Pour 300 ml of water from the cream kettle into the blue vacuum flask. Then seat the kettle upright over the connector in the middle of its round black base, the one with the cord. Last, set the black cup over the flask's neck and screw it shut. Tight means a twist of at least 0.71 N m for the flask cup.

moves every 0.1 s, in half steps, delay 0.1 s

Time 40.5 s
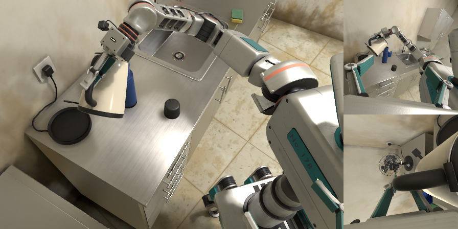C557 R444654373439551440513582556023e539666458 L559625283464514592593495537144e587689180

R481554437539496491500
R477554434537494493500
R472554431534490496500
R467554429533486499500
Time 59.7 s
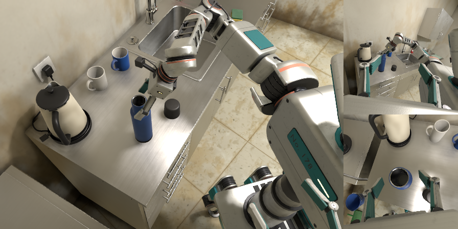C557 R481686382450587502505500600105e541650458 L560625283464514592593495537112e587689180

R535422508505484495500 L490502510
R530422516506476492500 L479506523498500500500
R526424523508468490500 L458514542
R523428528510462490500 L440520561496500501500
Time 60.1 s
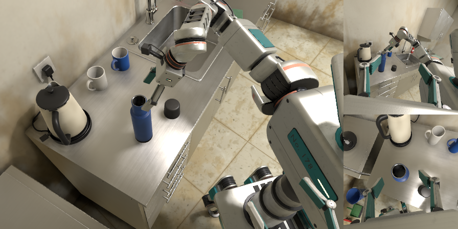C557 R487673384452588500497498600105e544645459 L558625285464514592593495537112e586688181

R523432528511458487500 L425528577496500499500
R523438528511456487500 L419534584496500499500
R523446528511456487500 L417542585496500499500
R521456530511458487500 L417548585496500501500
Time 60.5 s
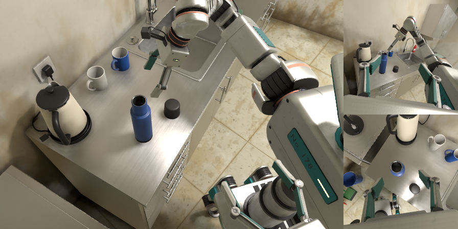C557 R491661388459591495473493596105e548641460 L547630296465517592593496536112e578687187

R521468530511458487500 L418556582494500501500e454518558
R521480530511458487500 L422562581
R521492530512456489500 L423570577496498499500
R521504530512456489500 L427576574496498499500
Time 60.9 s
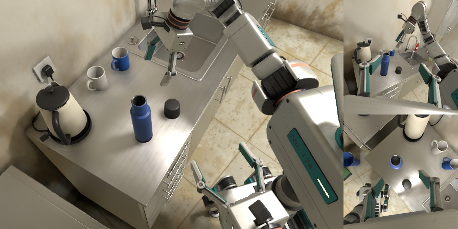C557 R495654393468594491448490585105e551638461 L533639311466519592593497536112e570690197

R523518530509456488500 L430582571
R523532530509458488500 L432586569496498501500
R523546530511458487500 L433590567496498501500
R523558530512458489500 L437594564496500501500
